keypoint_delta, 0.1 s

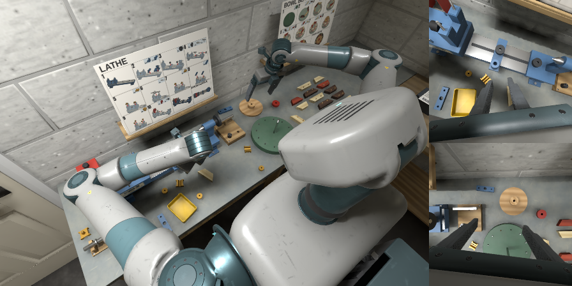R 221 724 793, -12 98 17, 90 4 42, 116. L -98 771 450, -23 92 31, 50 -17 85, 38. Base. Camera 926, 1 82 58, 100 -1 0

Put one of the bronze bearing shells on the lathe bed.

R500500500 L501506508480508477502502467 B500500500
